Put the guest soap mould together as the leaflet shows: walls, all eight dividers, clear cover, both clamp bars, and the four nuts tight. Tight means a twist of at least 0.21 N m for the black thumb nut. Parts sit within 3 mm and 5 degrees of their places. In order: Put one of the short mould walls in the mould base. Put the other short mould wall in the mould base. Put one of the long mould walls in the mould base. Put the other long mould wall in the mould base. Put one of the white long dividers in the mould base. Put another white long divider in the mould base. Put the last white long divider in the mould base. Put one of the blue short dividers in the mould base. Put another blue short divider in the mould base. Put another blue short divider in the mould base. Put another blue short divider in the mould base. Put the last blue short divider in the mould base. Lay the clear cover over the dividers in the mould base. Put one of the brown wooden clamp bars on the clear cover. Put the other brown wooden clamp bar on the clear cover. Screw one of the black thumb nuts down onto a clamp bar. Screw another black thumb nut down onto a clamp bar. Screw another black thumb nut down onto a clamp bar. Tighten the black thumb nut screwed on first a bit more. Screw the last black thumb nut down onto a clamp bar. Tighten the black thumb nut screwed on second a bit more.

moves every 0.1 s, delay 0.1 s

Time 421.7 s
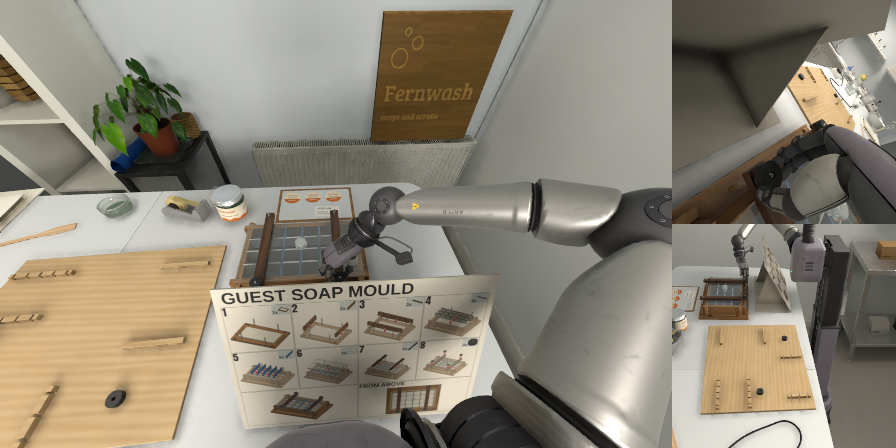C548 R502614311498600501406498465017t514522604i519554606m505549604r492536547e582544286 E494549

R499499498500500500500
Rt505523492m500494497
hold
hold
R499499498t503523492
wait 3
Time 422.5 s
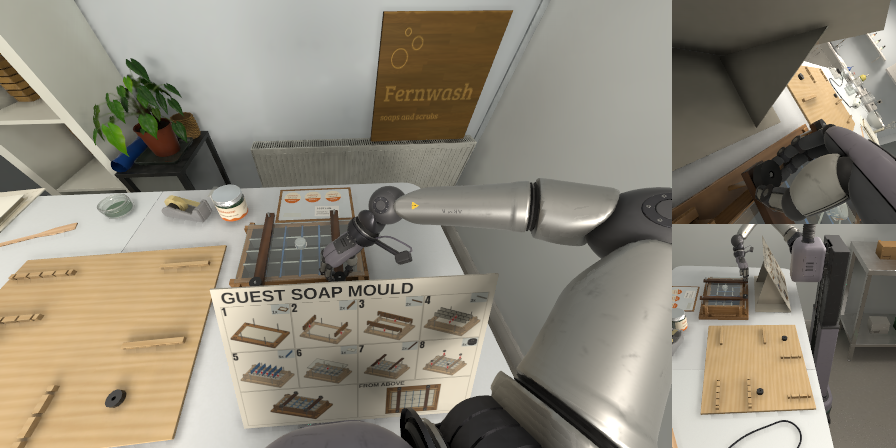C548 R502614312498600500406498465017t515522604i519554606m505549604r492536547e582544287 E494549

R500500496t502521493i499486495m500495498
R501501493500499499500t501510498i500494498m500498499
R501501493500493499500t500499500i500501500m500501500
R501501494500484499500t501498500i499502500m500502500
R501501495499473499500t502497500i499503500m500503500
R501500496500464499500t502497500i500504500m500503500
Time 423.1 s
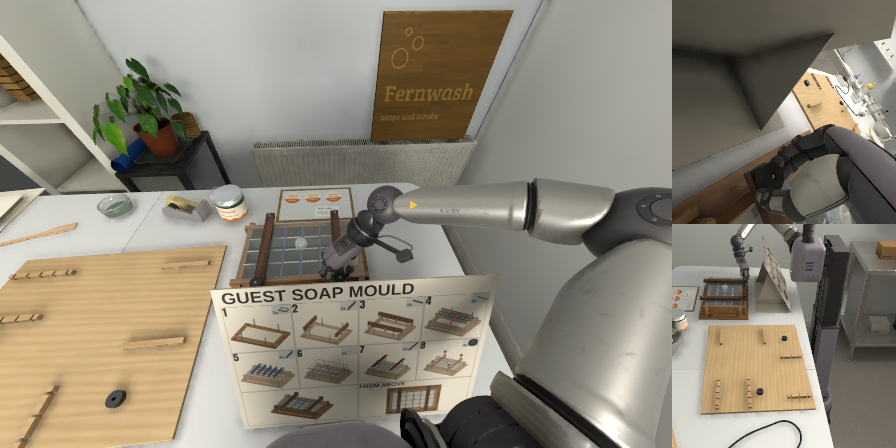C548 R503614311499600501411499455022t514519605i519556606m504551605r492536547e582544287 E494549

R500500497500453500500t500492500i500508500m500512500r500499503
R500500498500444500500t499495500i501506500m501513500r500499504
R499499499500438500500t498498500m501513500r500499504
R498499500500437500500m501504500r500499505
R498499500500437499500m500499500r500499504
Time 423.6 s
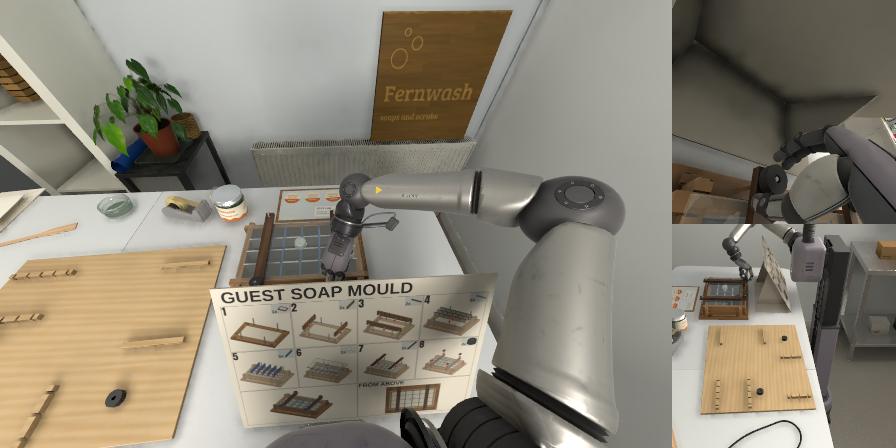C548 R503614311499600500465499406039t514514605i519564606m505566605r492535551e570548297 E494549

R498499499500437499500r500499504
R498499499500436499500
R499499499500436500500
R499499499500437500500
R499499499500437500500e473481496
